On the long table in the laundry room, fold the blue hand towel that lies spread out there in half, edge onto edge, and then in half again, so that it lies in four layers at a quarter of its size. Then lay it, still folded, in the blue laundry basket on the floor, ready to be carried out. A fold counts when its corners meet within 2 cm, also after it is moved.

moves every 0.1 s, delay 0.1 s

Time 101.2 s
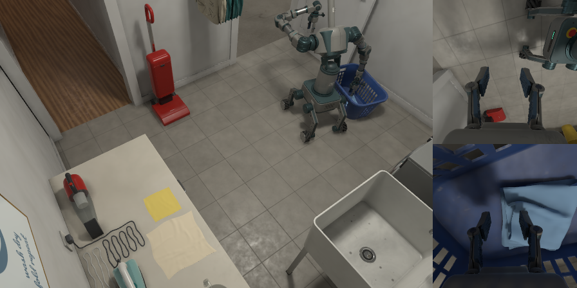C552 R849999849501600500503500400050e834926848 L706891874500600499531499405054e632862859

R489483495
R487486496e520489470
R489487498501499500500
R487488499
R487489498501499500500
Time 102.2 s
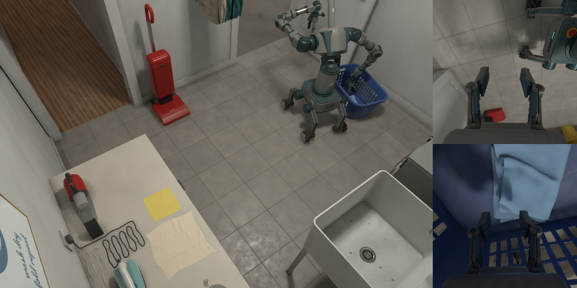C552 R832999843500600500509500400050e850916828 L706891873500600499531499405054e632862859

R490497497
hold
hold
R500498499
R500498499500492500500
R500498499500479500500
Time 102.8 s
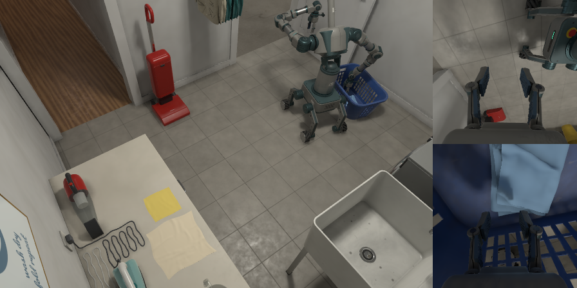C552 R828999842500600500510500400050e850916826 L706891873500600499531499405054e632862859

R500498500500465500500
R500498500500454500500
R501498500500447500500
R500498499499445500500e498500511
R500498499499445500500e498501504
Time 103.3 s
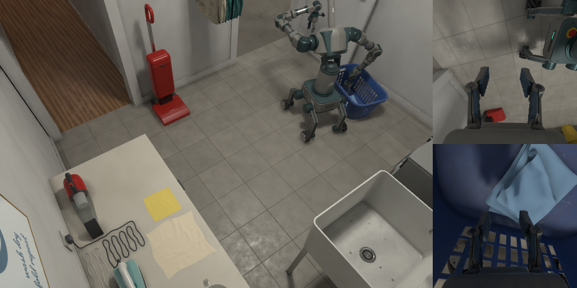C552 R828999842500600501570500429050e850915832 L706891873500600499531499405054e632862859

R500498499500445500500e499501502
R500498500500445501500e499501501
R500499499500445500500e499501502
R500498500500446500500e499500503
R500498499500447500500
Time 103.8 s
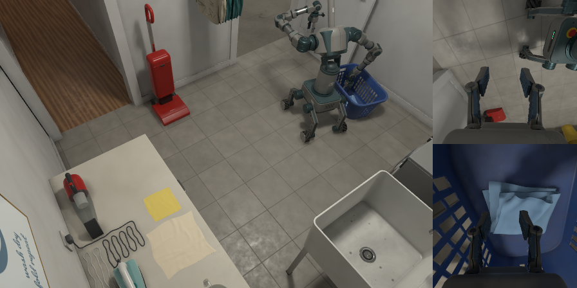C552 R828999842500600500597500523050e850915833 L706891874500600499531499405054e632862859

R493503503500459500490e493506510
R482512509500480500500e486517509
R474521514499495500477e477526509
R471528516e470531510
R476529513500500500500
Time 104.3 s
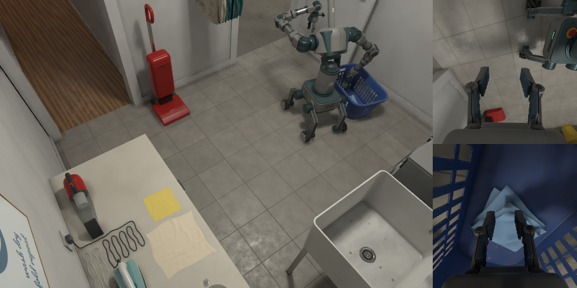C552 R822999845500600500569500572026e844921837 L706891874500600499531499405054e632862859

R487527505500500500497
R496518502
R499507500
hold
hold
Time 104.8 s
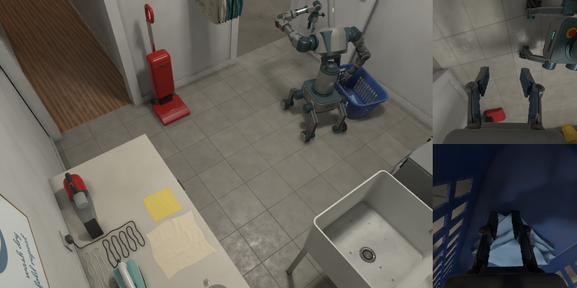C552 R815999848500600499569501572024e832932839 L706891873500600499531499405054e632862859

hold
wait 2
R501503500501500500500
R501507500
R500508499
R500505500
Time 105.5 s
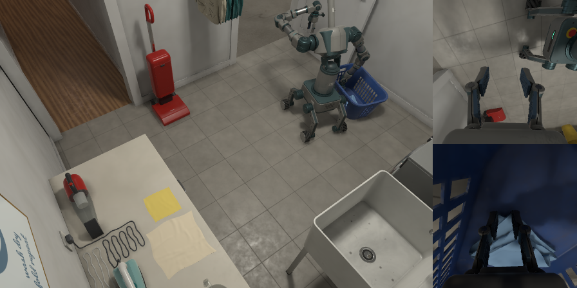C552 R816999848500600500569500572024e831933838 L706891873500600499531499405054e632862859

hold
R499499499
R499500499
hold
R500499500
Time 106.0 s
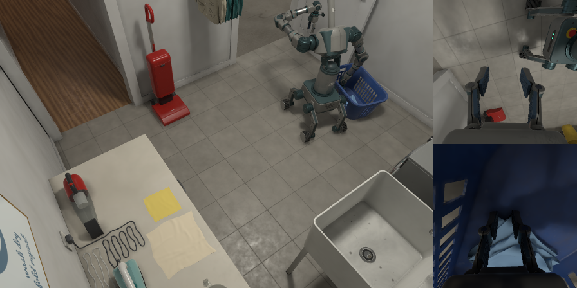C552 R816999848500600500570500572024e828935838 L706891873500600499531499405054e632862859

R500499500
hold
hold
hold
R500499500
hold
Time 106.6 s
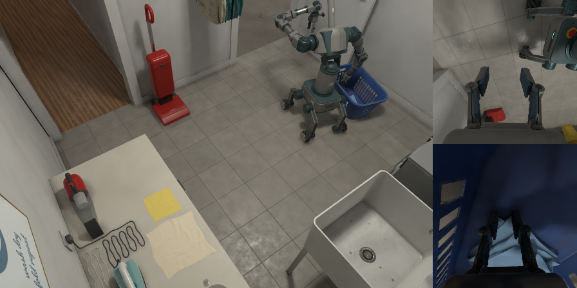C552 R816999848500600500570500572024e828936839 L706891873500600499531499405054e632862859

R499500499
hold
R499500499
hold
hold
hold
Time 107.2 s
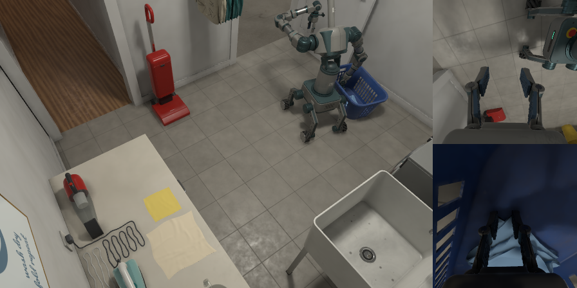C552 R816999849500600500570500572024e827936839 L706891873500600499531499405054e632862859

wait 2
R499499498500500500494
R498499497500500500490
R497499497500500500490
R497499497
R497499497
